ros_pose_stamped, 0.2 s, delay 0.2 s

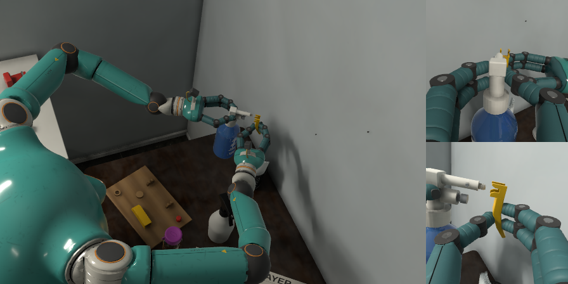R 688 -56 981, 79 62 2, 59 -76 25, 4, tips 0 -10 145, 12 12 146, -12 11 146. L 648 22 1000, 69 -72 8, -73 -69 0, 13, tips 0 16 145, 12 -15 146, -12 -14 146. Base. Camera -138 -643 2300, 42 39 -82, 78 -62 11
right_pose: {position: {x: 0.6884, y: -0.0558, z: 0.9815}, orientation: {x: -0.627, y: -0.310, z: -0.699, w: 0.146}}
right_gripper: {position: 0.0038}
right_thumb: {thumb_x: 0.0000, thumb_y: -0.0098, thumb_z: 0.1448}
right_index: {index_x: 0.0115, index_y: 0.0116, index_z: 0.1464}
right_middle: {middle_x: -0.0115, middle_y: 0.0106, middle_z: 0.1463}
left_pose: {position: {x: 0.6484, y: 0.0218, z: 1.0001}, orientation: {x: 0.624, y: -0.269, z: 0.674, w: 0.289}}
left_gripper: {position: 0.0127}
left_thumb: {thumb_x: 0.0000, thumb_y: 0.0155, thumb_z: 0.1449}
left_index: {index_x: 0.0115, index_y: -0.0147, index_z: 0.1463}
left_middle: {middle_x: -0.0115, middle_y: -0.0139, middle_z: 0.1459}
base: {forward: 0.0000, left: 0.0000, turn_left: 0.000}

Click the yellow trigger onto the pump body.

right_pose: {position: {x: 0.6920, y: -0.0453, z: 0.9793}, orientation: {x: -0.607, y: -0.351, z: -0.706, w: 0.107}}
right_gripper: {position: 0.0000}
right_thumb: {thumb_x: 0.0000, thumb_y: 0.0117, thumb_z: 0.1335}
right_index: {index_x: 0.0115, index_y: -0.0062, index_z: 0.1383}
right_middle: {middle_x: -0.0115, middle_y: -0.0062, middle_z: 0.1385}
left_pose: {position: {x: 0.6481, y: 0.0219, z: 1.0004}, orientation: {x: 0.624, y: -0.269, z: 0.674, w: 0.289}}
left_gripper: {position: 0.0000}
left_thumb: {thumb_x: 0.0000, thumb_y: -0.0118, thumb_z: 0.1308}
left_index: {index_x: 0.0115, index_y: 0.0119, index_z: 0.1326}
left_middle: {middle_x: -0.0115, middle_y: 0.0087, middle_z: 0.1349}
base: {forward: 0.0000, left: -0.0002, turn_left: 0.000}
